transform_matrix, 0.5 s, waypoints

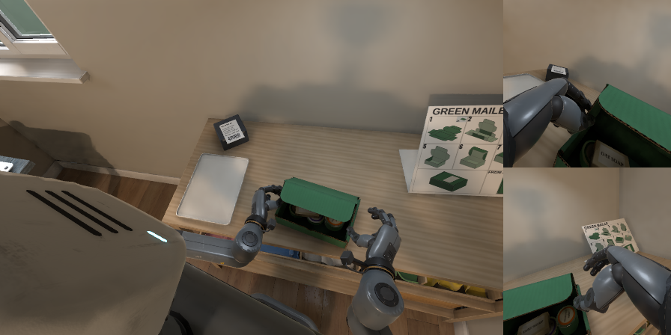R 432 -168 972, 54 53 -66, 80 -55 22, 56, tips 17 11 124, 27 83 125, 6 83 124, -13 40 66. L 466 79 896, 73 -45 -51, -59 -79 -15, 1, tips 19 -38 123, 25 -60 126, 6 -53 123, -14 -43 56. Base. Camera 112 -113 1649, 45 36 -82, 44 -89 -15
right matrix: 0.246 0.805 0.540 0.432 0.646 -0.552 0.528 -0.168 0.722 0.219 -0.656 0.972; gripper: 0.056; thumb: 0.017 0.011 0.124; index: 0.027 0.083 0.125; middle: 0.006 0.083 0.124; ring: -0.013 0.040 0.066
left matrix: 0.334 -0.592 0.733 0.466 -0.412 -0.791 -0.451 0.079 0.848 -0.152 -0.509 0.896; gripper: 0.001; thumb: 0.019 -0.038 0.123; index: 0.025 -0.060 0.126; middle: 0.006 -0.053 0.123; ring: -0.014 -0.043 0.056
base: 0.000 0.000 0.000

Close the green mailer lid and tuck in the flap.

right matrix: 0.197 0.902 0.384 0.446 0.870 -0.341 0.355 -0.096 0.452 0.264 -0.852 1.004; gripper: 0.083; thumb: 0.017 -0.003 0.124; index: 0.029 0.096 0.125; middle: 0.006 0.096 0.124; ring: -0.013 0.040 0.067
left matrix: 0.336 -0.599 0.727 0.467 -0.414 -0.787 -0.458 0.079 0.846 -0.147 -0.512 0.895; gripper: 0.000; thumb: 0.020 -0.049 0.120; index: 0.023 -0.047 0.122; middle: 0.006 -0.052 0.122; ring: -0.013 -0.043 0.056
